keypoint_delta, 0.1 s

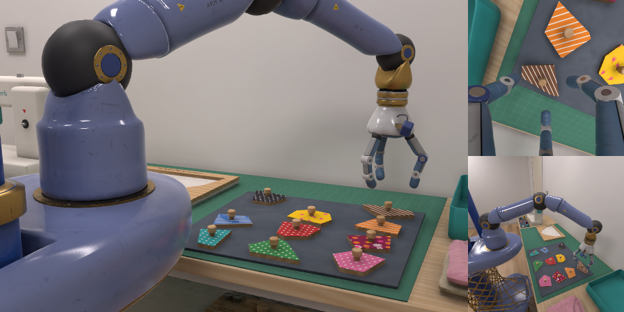R 312 261 1028, -1 100 -1, -88 0 47, 76, tips 0 -52 147, 37 21 147, -37 21 147. Base. Camera 346, 0 20 98, 100 1 0

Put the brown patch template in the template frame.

R505507505485500510517500493t500509500i492496500m511494500 B500500500
